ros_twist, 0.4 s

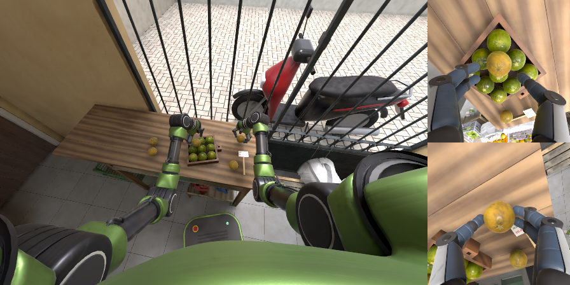R 600 -265 63, 0 -1 -100, -66 -76 1, 47, tips 0 -32 145, 12 32 146, -12 32 147. L 599 26 117, 0 0 -100, 63 -77 0, 65, tips 0 41 146, 12 -41 147, -12 -40 146. Base. Camera 103 -11 845, 53 -8 -85, -15 -99 0

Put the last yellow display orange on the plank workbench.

right_twist: {linear: {x: -0.002, y: -0.003, z: -0.058}, angular: {x: 0.02, y: 0.00, z: 0.00}}
right_gripper: {position: 0.032}
right_thumb: {thumb_x: 0.000, thumb_y: 0.000, thumb_z: 0.000}
right_index: {index_x: 0.000, index_y: 0.000, index_z: 0.000}
right_middle: {middle_x: 0.000, middle_y: 0.000, middle_z: 0.000}
left_twist: {linear: {x: 0.009, y: 0.006, z: -0.077}, angular: {x: 0.00, y: 0.00, z: 0.00}}
left_gripper: {position: 0.065}
left_thumb: {thumb_x: 0.000, thumb_y: 0.000, thumb_z: 0.000}
left_index: {index_x: 0.000, index_y: 0.000, index_z: 0.000}
left_middle: {middle_x: 0.000, middle_y: 0.000, middle_z: 0.000}
cmd_vel: {linear: {x: 0.000, y: 0.000}, angular: {z: 0.000}}
